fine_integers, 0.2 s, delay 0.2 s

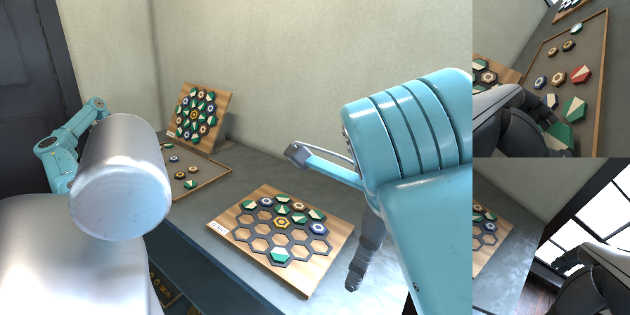R 482 -297 295, 0 0 -100, 100 0 0, 96, tips 15 -12 123, 21 106 124, 4 106 125. L 372 700 51, 0 0 -100, -87 49 1, 39, tips 15 -20 124, 21 -74 126, 4 -74 125. Base. Camera 199 -374 550, 51 73 -46, 83 -56 3
48192,-29723,29523,-22214,-22213,18,9600,1505,-1194,12310,2121,10562,12425,405,10616,12531,37168,69950,5097,15890,-27073,-75,3935,1520,-1959,12420,2138,-7365,12559,391,-7422,12514,0,0,0

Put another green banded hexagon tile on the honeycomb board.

48157,-29727,29564,-22214,-22219,5,9600,1501,-1189,12311,2123,10560,12426,403,10614,12531,40355,62045,5958,16215,-26918,8,2458,1619,-3215,12178,2106,-6566,12425,394,-6967,12412,1,7,1
